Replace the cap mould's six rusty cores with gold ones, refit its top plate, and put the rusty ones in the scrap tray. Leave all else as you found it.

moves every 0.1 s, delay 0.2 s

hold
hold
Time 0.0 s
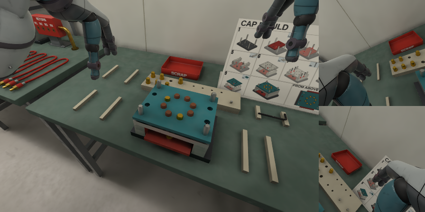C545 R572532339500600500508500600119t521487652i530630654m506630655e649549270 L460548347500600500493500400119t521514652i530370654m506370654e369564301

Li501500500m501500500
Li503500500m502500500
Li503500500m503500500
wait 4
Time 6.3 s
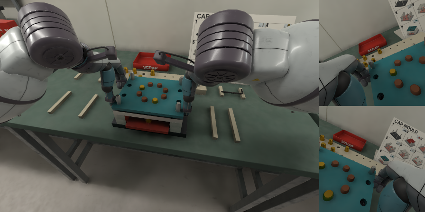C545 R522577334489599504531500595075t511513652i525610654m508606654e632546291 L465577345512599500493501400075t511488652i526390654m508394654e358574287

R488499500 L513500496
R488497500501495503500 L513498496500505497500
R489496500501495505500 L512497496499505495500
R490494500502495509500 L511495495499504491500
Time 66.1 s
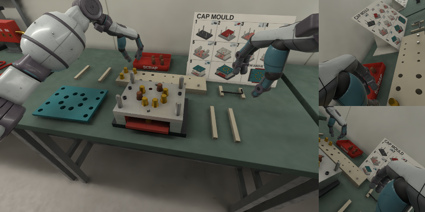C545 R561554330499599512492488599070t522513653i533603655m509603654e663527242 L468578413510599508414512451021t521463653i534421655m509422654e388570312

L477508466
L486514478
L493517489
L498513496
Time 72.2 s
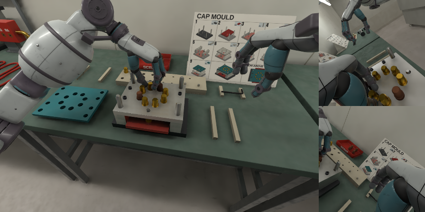C545 R561554330499599512492488599070t522513653i533603655m509603654e663527242 L491574355512599495402512518015t520461653i535423655m508427654e384579307

hold
L501491499
L501483498500499500500
L499477495501494500500m501500500
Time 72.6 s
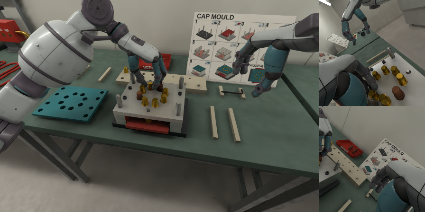C545 R561554330499599512492488599070t522513653i533603655m509603654e663527242 L491574355512599495402512518019t520462653i535422655m508422654e384579307

L495478490501489500500t501500500i499500500
L489485483501485500500e473491485
L486495478501482500500t501500500
L484501476501481500500
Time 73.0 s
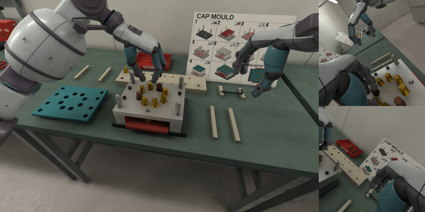C545 R561554330499599511492488599070t522513653i533603655m509603654e663527242 L490565352512599497401512507020t520462653i534422655m509422654e382575307

L485503476501483499500
L490509482501489499500
L495514490
L498511497499499500500
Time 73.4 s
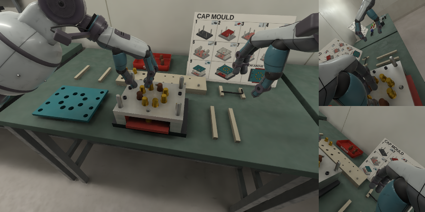C545 R561554330499599512492488599070t522513653i533603655m509603654e663527242 L484566343512599502402512482020t521462653i534422655m509422654e368574297

hold
L500500500
hold
L500501500t501499500i500502500m500501500
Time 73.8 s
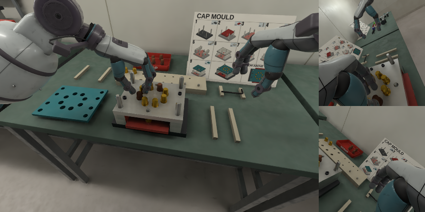C545 R561554330499599511492488599070t522513653i533603655m509603654e663527242 L483569341512599502403512480020t521462653i534422655m509422654e365575293

L499510500t501496500i500505500m500505500
L499518501i500505500
L499515500t500496500i500506500m500505500
Lt500501500i500506500m500505500
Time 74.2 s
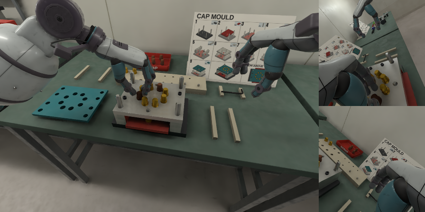C545 R561554330499599512492488599070t522513653i533603655m509603654e663527242 L483572341512599502403512480015t521460653i534425655m509425654e365576292

Lt500499500i499501500m500501500
Lt501494498i499502498m500502498
L500501501t501487497i499504498m500503498
Lt501485496i499506498m500505498
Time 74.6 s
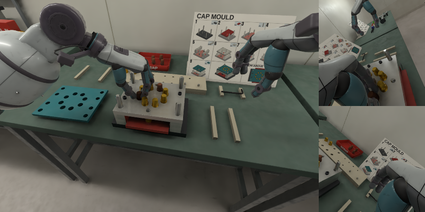C545 R561554330499599512492488599070t522513653i533603655m509603654e663527242 L483574341512599502403512480012t521460653i534428655m509428655e364578291

L500499500t501487496
L501497500t501487496i498507497m499506497
L500490500
L500483500
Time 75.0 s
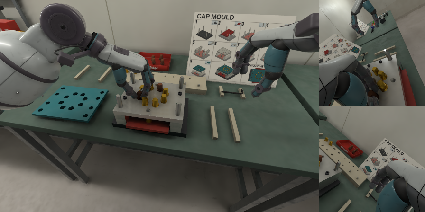C545 R561554330499599512492488599070t522513653i533603655m509603654e663527242 L483574341512599502403512480009t522457653i534428655m509427654e364578291

L500475501
L500470503500499500500
L499468514500497500500
L499471526500496500500
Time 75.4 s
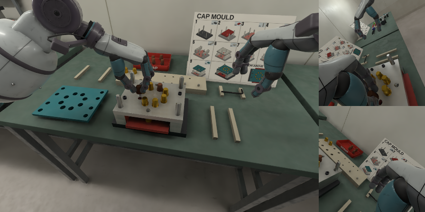C545 R561554330499599512492488599070t522513653i533603655m509603654e663527242 L483566342512599502403512480008t522457653i533428654m508428654e365575293

L499482539500496500500
L498493548500496500500
L497500553500495500500e515493515
L496502554501495500500
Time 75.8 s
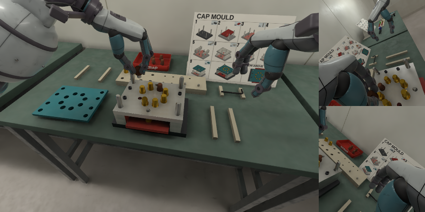C545 R561554330499599512492488599070t522513653i533603655m509603654e663527243 L482556354512599502404512475008t522457653i533428654m508428654e370569300

L496504554501495500500
L496507554501495501500
L496511554502495501500
L497515553502495500500
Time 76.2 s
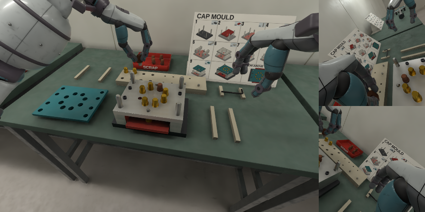C545 R561554330499599512492488599070t522513653i533603655m509603654e663527243 L481557374512599502406512470008t522457653i533428654m508428654e377567307

L496518552501495500500t500488496i499507498
L496518551501495500500e519497512
L496518551502495500500e519495512
L496519551502495501500e522495513
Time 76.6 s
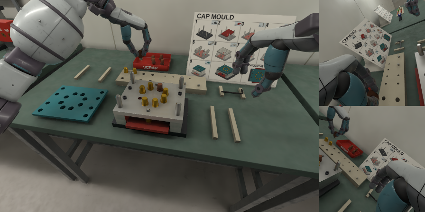C545 R561554330499599512492488599070t522513653i533603655m509603654e663527242 L480564398512599503408512463008t522457653i534428654m508428654e386567313

L496521550502495501500e525496514
L497521549502495500500e526495514
L496521548501495500500e528492514
L497519546501496501500e531490514
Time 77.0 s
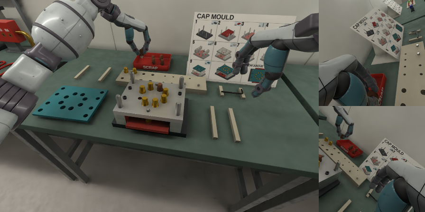C545 R561554330499599512492488599070t522513653i533603655m509603654e663527243 L479572420511599504411512457008t521457653i534429654m508428654e396564318

L498515537502497501500e526491512
L499511526502497501500e518493508
L498505514
hold
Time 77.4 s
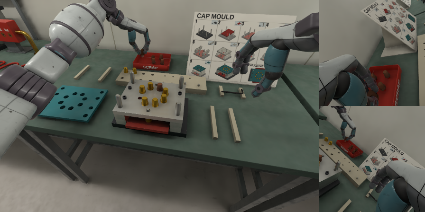C545 R561554330499599511492489599070t522513653i533603655m509603654e663527242 L478579436511599504413512452008t522457653i534429654m508428654e409560324

hold
hold
L501506501
L501512501
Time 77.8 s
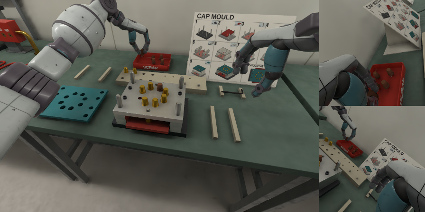C545 R561554330499599512492488599070t522513653i533603655m509603654e663527243 L477580439510599506413512451008t522457653i534429654m508428654e412559325

L501517500
L501519500
L500519500
L500515500
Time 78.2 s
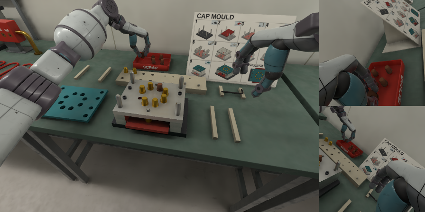C545 R561554330499599512492488599070t522513653i533603655m509603654e663527242 L478584439510599506413512451008t522457653i534429654m508428654e412561325

L500508500
Lt499488496m500505498
hold
hold
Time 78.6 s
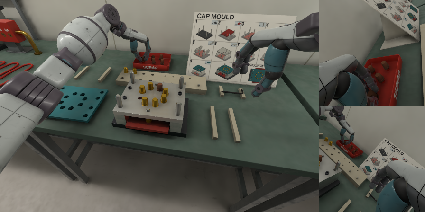C545 R561554330499599511492488599070t522513653i533603655m509603654e663527242 L478590439510599506413512451008t521457653i534429654m508428654e412564324

L500502500t500494498i499503499m500503499
L500504501t501500500i500499500m500501500
L500504501m500499500
L500502501t500501500i500499500
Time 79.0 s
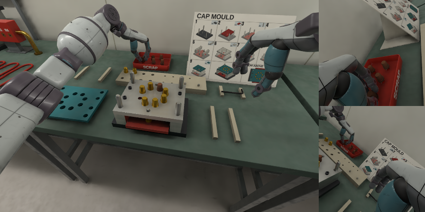C545 R561554330499599512492488599070t522513653i533603655m509603654e663527242 L478591439510599506413512451009t521458653i534429654m508428654e412565324

Li500499500m500499500
L500498500t500501500i500499500m500499500
L499490500t500503500i500497500m500497500
L499480500
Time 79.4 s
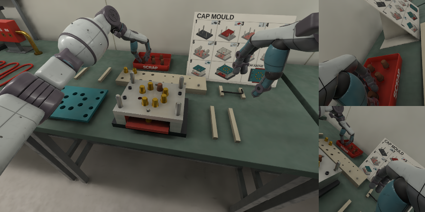C545 R561554330499599512492488599070t522513653i533603655m509603654e663527242 L478592439510599506413512451013t521459653i534427655m508426654e412565324

L499471498t500501500
L498468493i500498500m500499500
L494477480i500498500m500499500e477499492
L490490465t500501500e461512483
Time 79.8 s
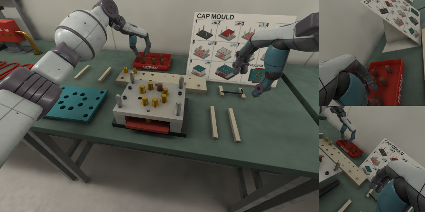C545 R561554330499599512492488599070t522513653i533603655m509603654e663527242 L478584439510599506413512451018t521462653i534424655m508423654e412562325

L487500453m501499500e453521475
L486500448e453522472
L488502448e457519472
L491506453e464516474
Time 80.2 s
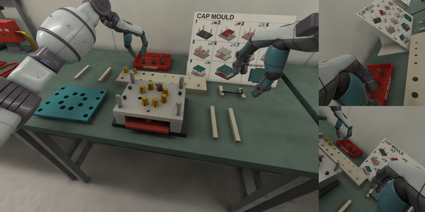C545 R561554330499599512492488599070t522513653i533603655m509603654e663527242 L473578424510599507414512451020t521462653i534422655m509422654e398565319

L495513468
L497518484
L499515495
L500506499
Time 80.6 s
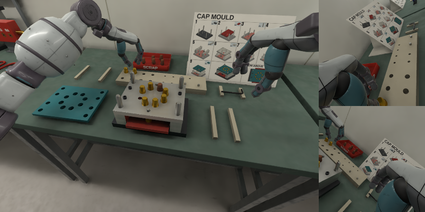C545 R561554330499599512492488599070t522513653i533603655m509603654e663527243 L470581408510599507414512451020t521462653i534422655m509422654e383572309

hold
hold
L501510500t500499500i500502500m500501500
L501518500t500496500i500505500m500504500
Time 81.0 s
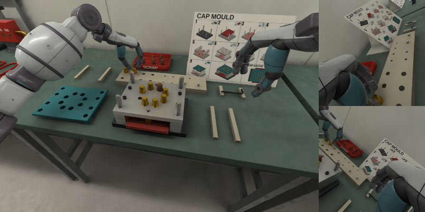C545 R561554330499599512492488599070t522513653i533603655m509603654e663527242 L469584407510599506413512451020t521462653i534422655m509422654e382574307

L501516500m500504500
L500505500t500496500i500505500m500505500
Lt500501500i500505500m500505500
Lt500501500i499501500m499500500
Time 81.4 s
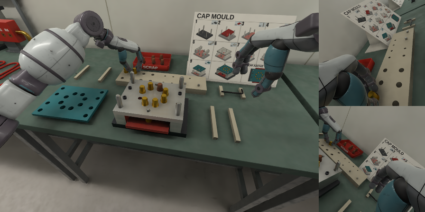C545 R561554330499599511492488599070t522513653i533603655m509603654e663527242 L470589407510599506413512451013t521459653i534427655m509426654e382576306

Lt501494499i499502499m499501499
Lt501487497i499503498m500502498
Lt501487496i499504498m500504498
L500497500t501492498
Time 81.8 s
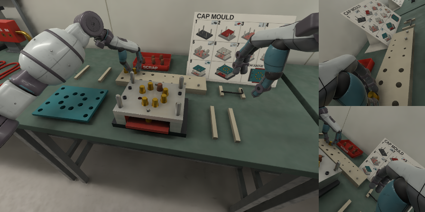C545 R561554330499599512492488599070t522513653i533603655m509603654e663527242 L470589407510599506413512451011t521459653i534428655m509427654e382576306

L500490500t500492498i499505499m500505499
L500482500i499506499
L501474500500501500500t501491497m500505498
L501467499500502500500t501489497
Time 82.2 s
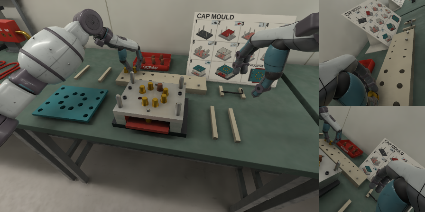C545 R561554330499599511492488599070t522513653i533603655m509603654e663527242 L470587407510599506413512451009t522458653i534428655m509427654e382576306

L501458494500504500500t501488496m499506497
L501452488500505500500t501487496i499506497e499477507
L503453477500506500500e494479503
L505460466500506500500i499506498
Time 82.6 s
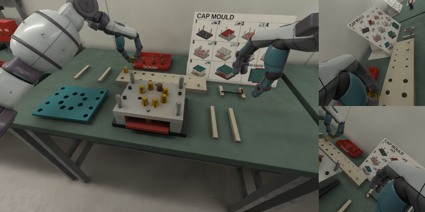C545 R561554330499599511492489599070t522513653i533603655m509603654e663527242 L470572405511599506412512455009t522457653i534429655m509428654e383570309

L509473456500506500500
L511484450499505500500
L512494446499505500500
L512498445499506499500e483506485
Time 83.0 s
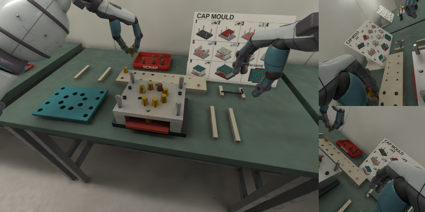C545 R561554330499599512492488599070t522513653i533603655m509603654e663527242 L472558393511599506408512462008t522457653i534429654m508428654e379564309

L512500446499506499500e484505485
L511501447498506500500e486505487
L512501446498506500500e488505488
L512502447499506500500
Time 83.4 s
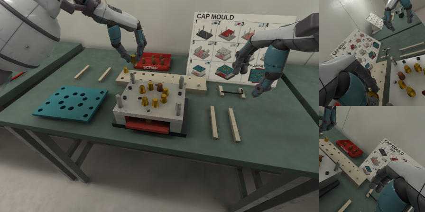C545 R561554330499599511492488599070t522513653i533603655m509603654e663527242 L477556370512599505406513469008t522457653i534429655m508428654e372566303

L511505452499506500500
L509510460499505500500
L506516474498504499500
L503519487498503499500
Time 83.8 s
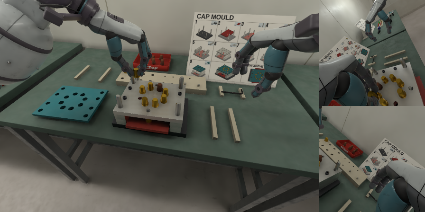C545 R561554330499599512492488599070t522513653i533603655m509603654e663527243 L482557347511599504403512477008t522457653i534429655m508428654e368569299

L500514496
L500505499
hold
hold
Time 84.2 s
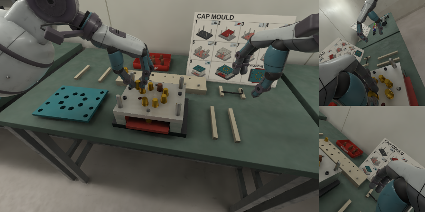C545 R561554330499599511492488599070t522513653i533603655m509603654e663527242 L483563341512599502403512480008t522457653i534429655m508428654e366572295

L500507500
L500514500
L500517500
L500514500
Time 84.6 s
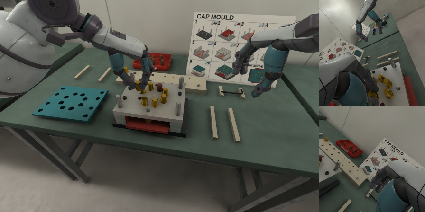C545 R561554330499599512492488599070t522513653i533603655m509603654e663527242 L483565341512599502403512480008t522457653i534429655m508428654e365573295

L500513500
L500511500t500488496
L500507500
hold
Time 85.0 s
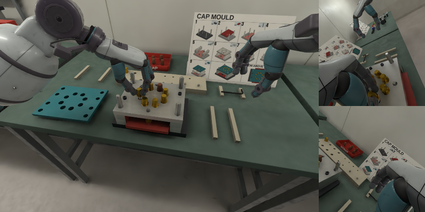C545 R561554330499599512492488599070t522513653i533603655m509603654e663527242 L483571341512599502403512480008t522457653i534429655m508428654e365576292

Lt501489497i499506498
hold
hold
L500503500t501492498i499504499m500504499
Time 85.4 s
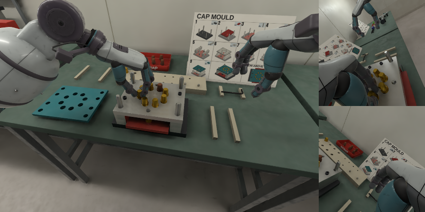C545 R561554330499599512492488599070t522513653i533603655m509603654e663527242 L483572341512599502403512480006t521456652i534430654m508429654e364577292

L500506500t500499500i499500500m500501500
L501506500t500502500i500499500m500499500
L501504500t500502500i500499500
Lt500501500i500499500m500499500
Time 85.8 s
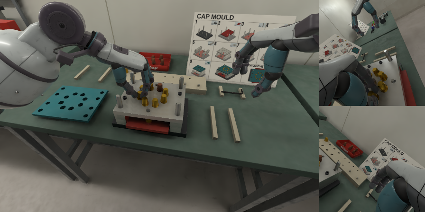C545 R561554330499599512492488599070t522513653i533603655m509603654e663527242 L483574341512599502403512480006t522456653i534430654m508428654e364577291

Li500499500m500499500
Lt500502500i500497500m500497500
Lt500503500i500495500
Lt500503499i500495500
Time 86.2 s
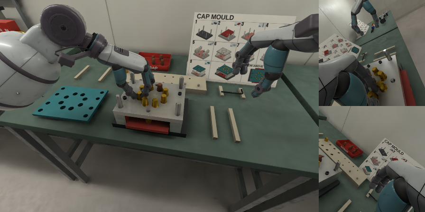C545 R561554330499599512492488599070t522513653i533603655m509603654e663527242 L483575341512599502403512480010t521459653i534429655m508427654e364578291

L500499500t500501500
L500490501i500497500m500499500
L501480502500499500500i500499500m501498500
L506476504500495500500
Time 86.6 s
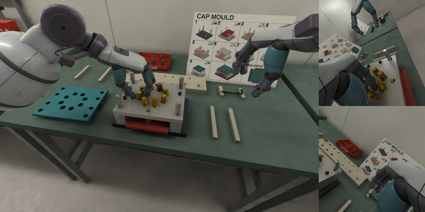C545 R561554330499599512492488599070t522513653i533603655m509603654e663527242 L483574341512599502403512480018t521462653i534423655m508424654e364578291

L512479507500489501500e508486515
L520487514500484501500t500501500e513489518
L527495519500482500500e519495520
L531501521501482499500
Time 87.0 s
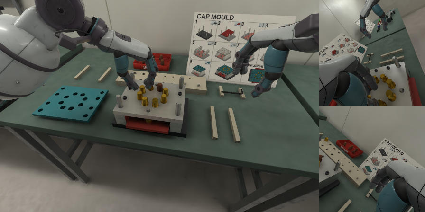C545 R561554330499599511492488599070t522513653i533603655m509603654e663527243 L486565344511599503405512470019t521462653i534422654m509422654e367574296

L529504520501483500500
L521510514501488500500
L512514507
L504512502
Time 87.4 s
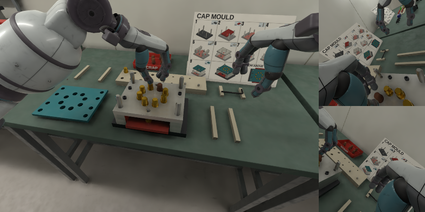C545 R561554330499599511492489599070t522513653i533603655m509603654e663527242 L498565352510599505415511448020t521462653i534422654m509422654e376572304

hold
hold
hold
L501510501500499500500t500499500i500501500m500501500
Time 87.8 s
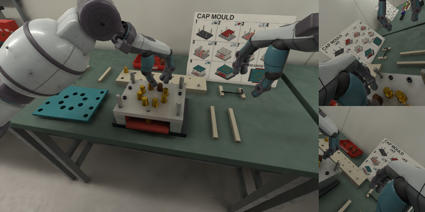C545 R561554330499599512492488599070t522513653i533603655m509603654e663527242 L500569353510599506417512446020t521462653i534422654m509422654e379574305

L501519501t500496500i500505500m500505500
L500517501
Lt500501500i499505500m500505500
Li499505500m500505500
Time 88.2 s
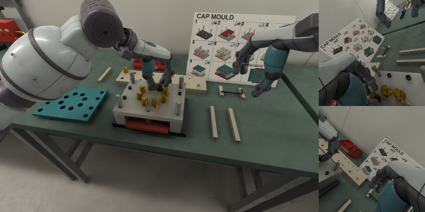C545 R561554330499599512492488599070t522513653i533603655m509603654e663527242 L500574353510599506417512445015t521461653i534425655m509425654e378576304

Li499500500m500505500
Lm500505500
Lt501497499i500503499m500500499
L500500500t501492498i500506498m499502498
